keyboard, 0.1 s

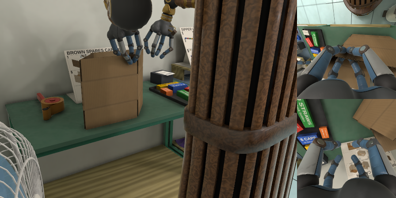R 40 235 1413, -28 96 4, -91 -28 30, 56, tips 0 -38 179, 38 0 179, 0 38 179, -38 0 179. L -74 216 1122, 25 96 13, -19 18 -97, 6, tips 0 13 177, 13 0 177, 0 -12 177, -11 -1 176. Base. Camera 1296, 0 33 94, 100 -1 0

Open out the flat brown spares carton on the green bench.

R> a3 r1 s2 j1 L> x6
